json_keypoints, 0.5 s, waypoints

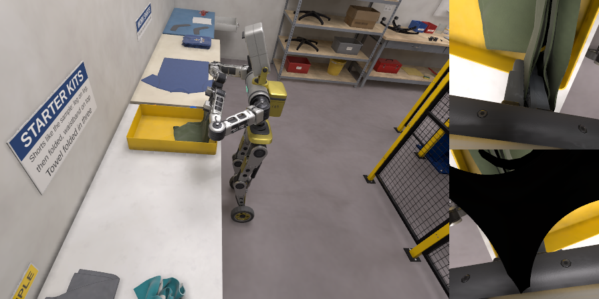R 339 -42 1066, 29 13 -95, 96 -1 29, 5. L 346 79 1049, 29 -11 -95, -95 1 -30, 4. Base. Camera 359 1372 2010, -9 -72 -68, -99 2 11
{"right": {"points": [304.4, -57.9, 1179.8, 327.4, -41.7, 1062.5, 351.6, -42.0, 1069.9]}, "left": {"points": [310.5, 92.0, 1162.7, 334.6, 78.9, 1045.3, 357.1, 78.6, 1052.4]}, "base": [0.0, 0.0, 0.000]}

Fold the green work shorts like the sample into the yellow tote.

{"right": {"points": [317.1, -63.5, 1205.7, 342.1, -45.1, 1089.2, 363.4, -45.6, 1095.9]}, "left": {"points": [323.5, 87.1, 1190.9, 347.4, 75.6, 1073.2, 371.1, 75.4, 1080.6]}, "base": [-0.1, 0.0, 0.000]}
